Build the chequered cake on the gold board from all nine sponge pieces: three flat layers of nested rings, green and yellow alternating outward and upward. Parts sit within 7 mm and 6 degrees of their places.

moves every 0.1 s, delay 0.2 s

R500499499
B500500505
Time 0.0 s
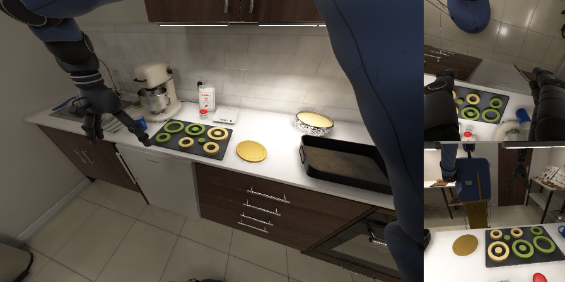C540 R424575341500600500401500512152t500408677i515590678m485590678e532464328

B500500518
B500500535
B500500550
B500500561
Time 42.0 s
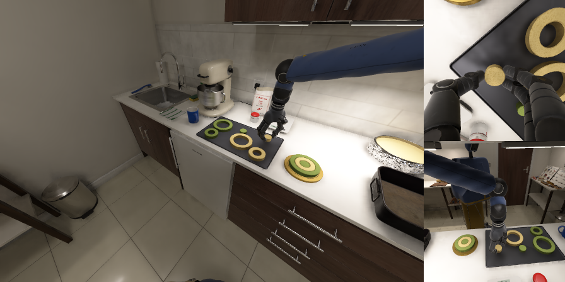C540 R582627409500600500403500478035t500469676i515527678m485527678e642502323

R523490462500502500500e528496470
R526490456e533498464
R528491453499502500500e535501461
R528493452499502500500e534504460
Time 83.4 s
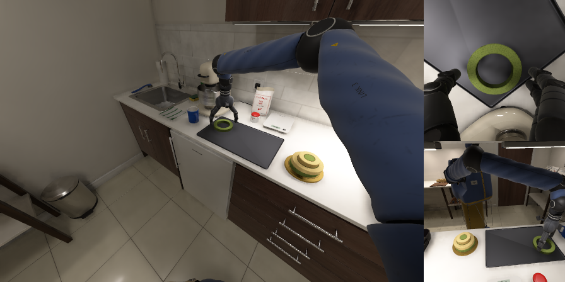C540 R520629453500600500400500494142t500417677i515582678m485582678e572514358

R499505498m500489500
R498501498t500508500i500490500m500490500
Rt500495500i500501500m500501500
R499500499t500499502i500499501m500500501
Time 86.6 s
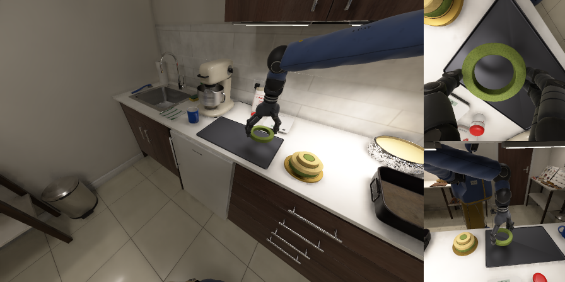C540 R571614401500600501400500494125t500424677i515572679m485571679e640495321

R539492459e537501462
R539493459e537504461
R540494459e536506459
R540496460e535508458
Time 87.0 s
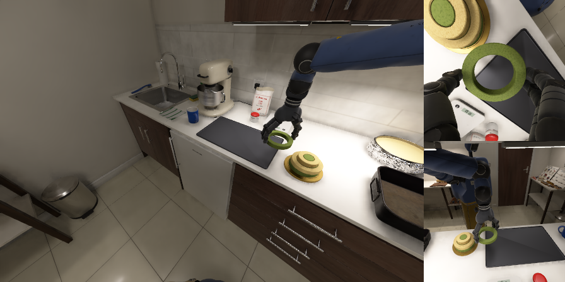C540 R588612384500600501400500494125t500424677i515572679m485571679e656495304

R539498461e533511458
R534500465e528512463
R528501471e522511470
R520501479
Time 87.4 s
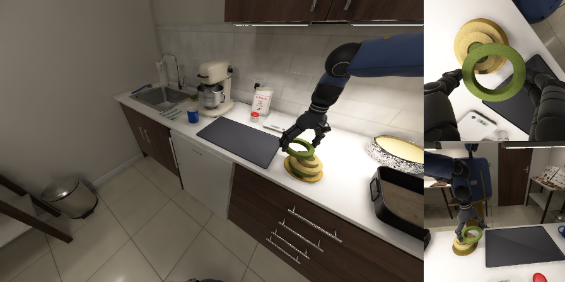C540 R604611369499600501400499494125t500424677i515572679m485571679e669498286

R514501486
R506500492
R501498497
hold
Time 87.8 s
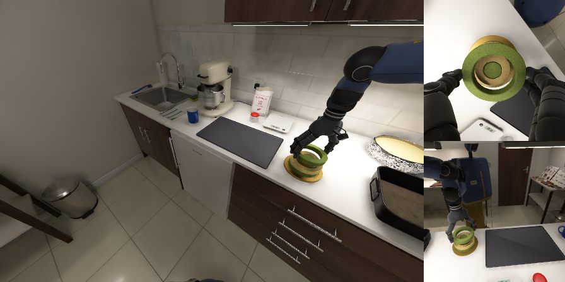C540 R610612363500600500400500494125t500424677i515572679m485571679e674501279

hold
hold
hold
hold
R500498500
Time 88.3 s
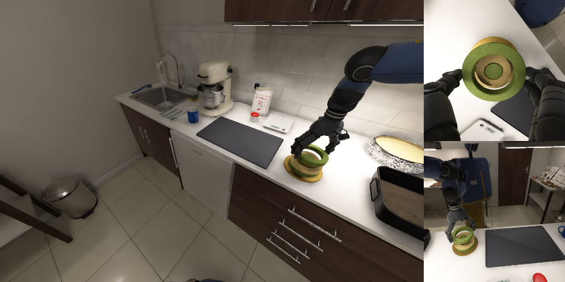C540 R611612363500600500400500494125t500424677i515572679m485571679e674501279

hold
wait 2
R498502499
R498506499
R498509499
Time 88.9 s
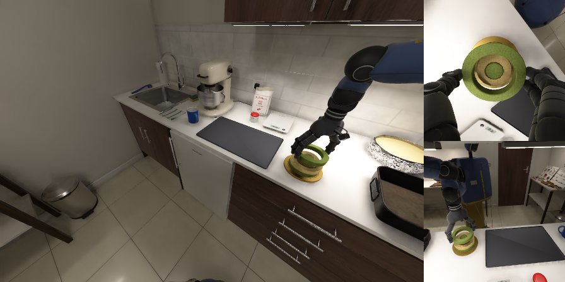C540 R611612363500600500400500494125t500424677i515572679m485571679e674501279

R498509499
R498510499
R499510499t500506501i500495501m500496501
R499508499t500502500i500498500m500499500
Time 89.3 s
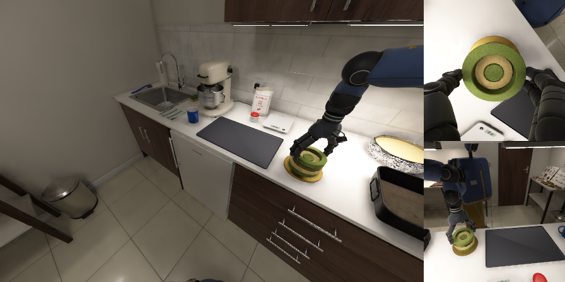C540 R610616363500600500400500494125t500424677i515572679m485571679e675503280

R499506499t500499500i500501500m500501500
Rt500498500i500502500m500502500
Rt500497500i500503500m500503500
Rt500496500i500504500m500504500
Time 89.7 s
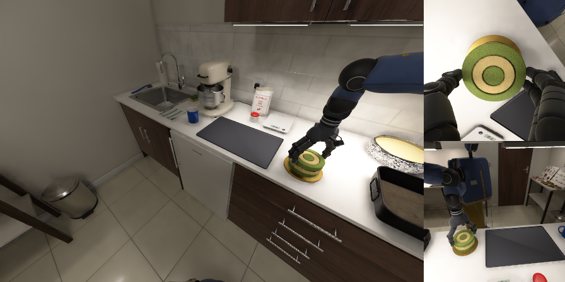C540 R610620363500600500400500494128t500423677i515574678m485573679e675505281

R499499499t500495500i500506500m500507500
Ri500506500e500499499
Rt500500499i500502500m500502500
R498492499t500498500i500503500m500503500
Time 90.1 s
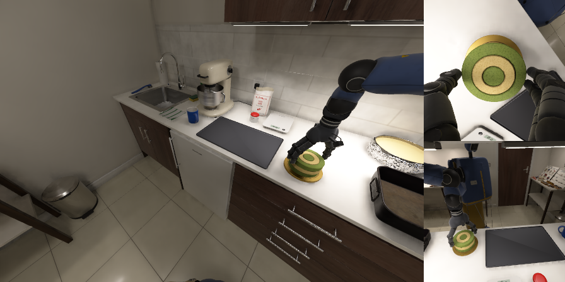C540 R611620363500600500400500494141t500417677i515580678m485580679e675505281

R498485499t500498500i500501500
R495477495t500493501i500509500m500510500
R492472489t500492500
R484469479e500488488
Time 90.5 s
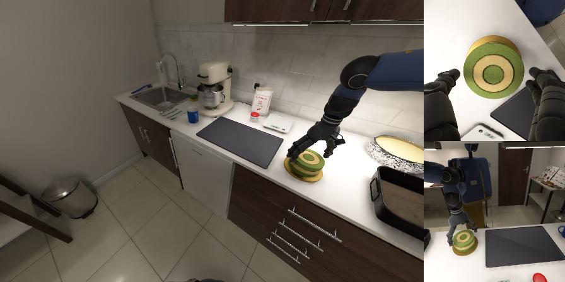C540 R610616362500600500400500494149t500414677i515585678m485585679e675502279

R477470471m500501500e500487486
R472474465e500489487
R470479463e501492488
R472485465e500493491
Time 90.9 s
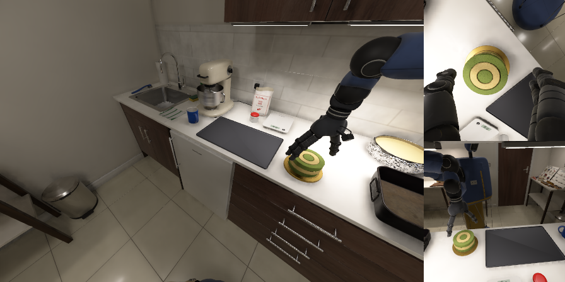C540 R602604352500600501400500494152t500408677i515590678m485591679e675497274

R476491470
R481496477
R486500483
R492501490
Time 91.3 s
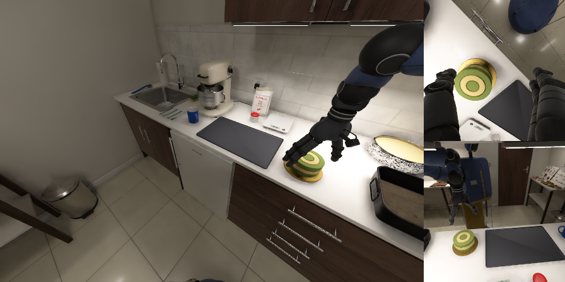C540 R593600340501600501400501494152t500408677i515590678m485591679e674494272

hold
hold
hold
hold
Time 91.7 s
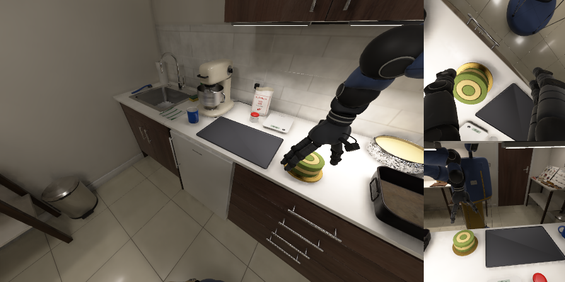C540 R591600337500600500400500494152t500408677i515590678m485591679e674494272

hold
hold
hold
hold
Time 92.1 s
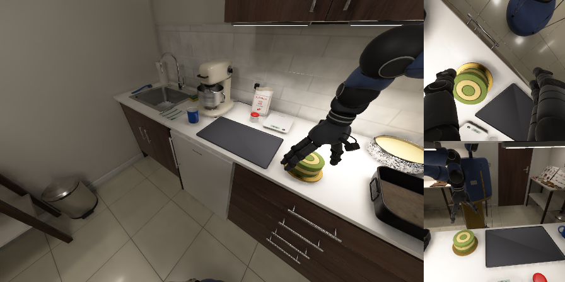C540 R591600337500600500400500494152t500408677i515590678m485591679e674494272

hold
hold
hold
hold
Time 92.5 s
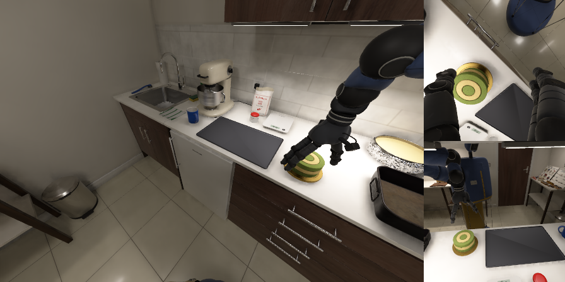C540 R591600337500600500400500494152t500408677i515590678m485591679e674494272

done
